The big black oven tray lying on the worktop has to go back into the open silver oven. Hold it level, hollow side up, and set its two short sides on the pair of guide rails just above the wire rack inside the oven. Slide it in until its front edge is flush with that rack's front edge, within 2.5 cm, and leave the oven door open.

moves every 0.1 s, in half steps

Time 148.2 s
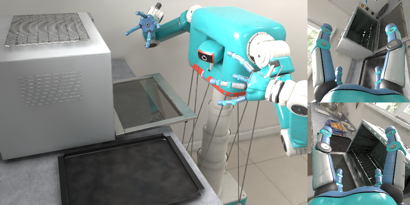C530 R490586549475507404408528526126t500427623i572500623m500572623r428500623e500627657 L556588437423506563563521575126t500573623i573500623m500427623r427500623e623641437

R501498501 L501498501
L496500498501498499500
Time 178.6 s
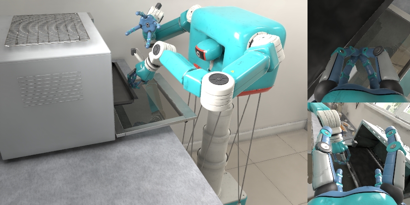C530 R490586549475507404408528526126t500427623i572500623m500572623r428500623e500627657 L481631516445577533490455589003t500509620i505500618m500492619r493500619e550598437

L427498483t500491495i490500494m500513493r513500493
L422498479t500486491i483500488m500521486r520500486
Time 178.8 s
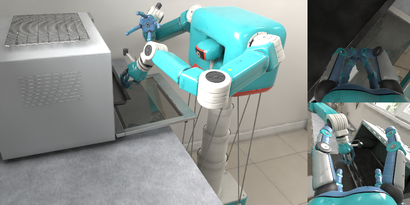C530 R491586549475507404408528526126t500427623i572500623m500572623r428500623e500627657 L474631515445577533490455589003t500509620i504500617m500492620r494500619e548597439

L423498477t500483489i481500486m500524482r523500483
L423500477t500486491i484500489m500522485r520500486
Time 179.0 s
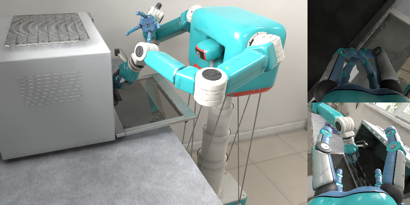C530 R491586549475507404408528526126t500427623i572500623m500572623r428500623e500627657 L465631512445576533490454588001t500507620i503500617m500493619r495500619e546597442

L429500477t500488492i485500490m500519487r518500488
L439502479t500489494i487500492m500518489r516500490
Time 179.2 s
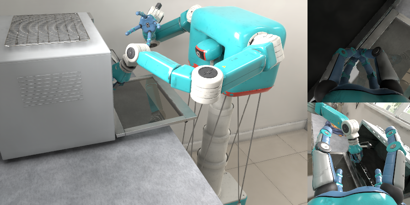C530 R490586549475507404408528526126t500427623i572500623m500572623r428500623e500627657 L458631510445577533490454588001t500507620i503500618m500493620r495500619e543596445

L454500485t500490494i489500493m500516490r514500491
L470500490t500491495i490500494m500514491r513500492
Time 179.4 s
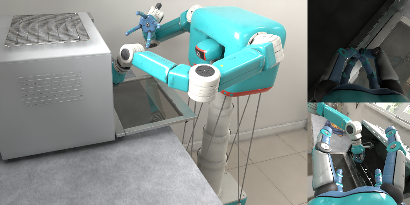C530 R490586549475507404408528526126t500427623i572500623m500572623r428500623e500627657 L454631509445576533490454588001t500508621i504500618m500493620r494500620e541596447

L484500496t500505502i509500505m500495503r493500503
hold
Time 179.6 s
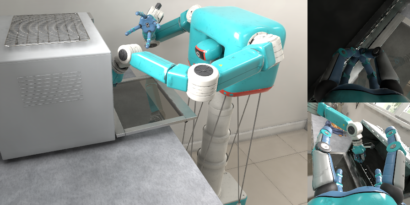C530 R490586549475507404408528526126t500427623i572500623m500572623r428500623e500627657 L453631508445577533490454588006t500510622i505500619m500491621r492500621e541596448

Lt500504502r494500503
Li508500504
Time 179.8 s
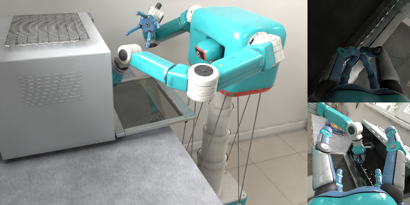C530 R490586549475507404408528526126t500427623i572500623m500572623r428500623e500627657 L453631508445576533490454588010t500512623i508500621m500488623r489500622e541596448

Li507500504
Li507500503
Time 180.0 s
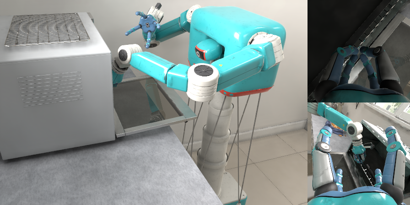C530 R490586549475507404408528526126t500427623i572500623m500572623r428500623e500627657 L453631508445576533490454588011t500512623i511500623m500488623r488500623e541596448

Li506500503
hold
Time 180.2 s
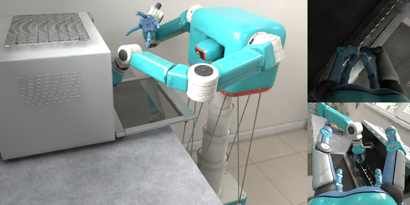C530 R490586549475507404408528526126t500427623i572500623m500572623r428500623e500627657 L453631508445576533490454588011t500513623i512500623m500488623r488500623e541596448

L506496500i505500502
L519494501
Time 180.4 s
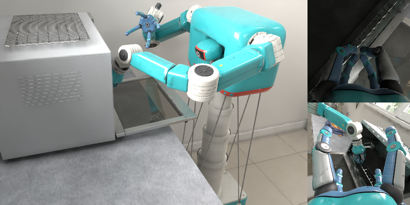C530 R490586549475507404408529526126t500427623i572500623m500572623r428500623e500627657 L453631508445576533490454588011t500513623i515500624m500488623r488500623e541596448

L539492501t500501500m500499500r499500500
L562488502i499500499
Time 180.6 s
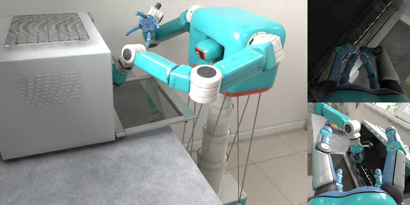C530 R490586549475507404408529526126t500427623i572500623m500572623r428500623e500627657 L458631508445576533490454588012t500513623i516500625m500488623r488500623e543596445

L575482497t500507500i504500498m500492500r492500500
L578476485t500512500i509500498m500487500r487500500e542482452
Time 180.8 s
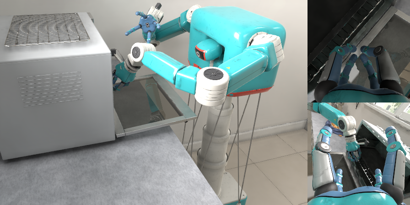C530 R490586549475507404408528526126t500427623i572500623m500572623r428500623e500627657 L466629508444576533490454588018t500516623i516500623m500485623r485500623e547596441

L577472471t500506500i505500499m500493500r493500500
L575468460501500498500t500511500i511500500m500488500r488500500
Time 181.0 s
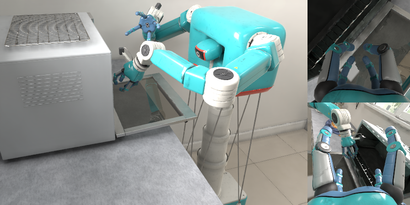C530 R490586549475507404408529526126t500427623i572500623m500572623r428500623e500627657 L474626504444576533490455589030t500522623i521500623m500479623r479500623e552593435

L573466455t500505500i506500500m500494500r494500500
L573466455t500512500i513500500m500487500r487500500
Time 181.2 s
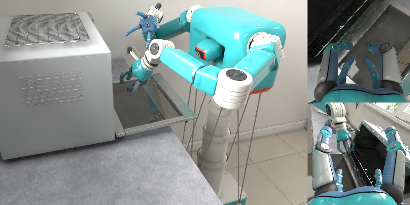C530 R490586549475507404408528526126t500427623i572500623m500572623r428500623e500627657 L482622499444576533490454588039t500527623i526500623m500474623r474500623e559591429

L564472460t500504500i505500500m500495500r495500500
L547478470t500511500i512500500m500488500r488500500
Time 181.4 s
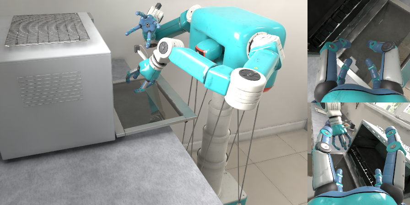C530 R490586549475507404408528526126t500427623i572500623m500572623r428500623e500627657 L489620494444576533490455588049t500531623i531500623m500469623r469500623e566589424

L529484482t500516500i517500500m500483500r483500500
L514492493t500524500i524500500m500476500r476500500
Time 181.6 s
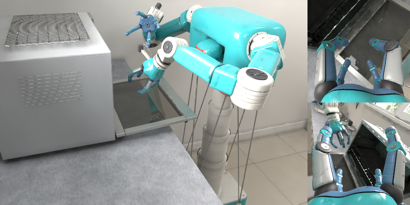C530 R490586549475507404408528526126t500427623i572500623m500572623r428500623e500627657 L491619493445576533490455589068t500541623i540500623m500460623r460500623e569587423

Lt500527500i528500500m500473500r473500500
Lt500521500i522500500m500478500r478500500
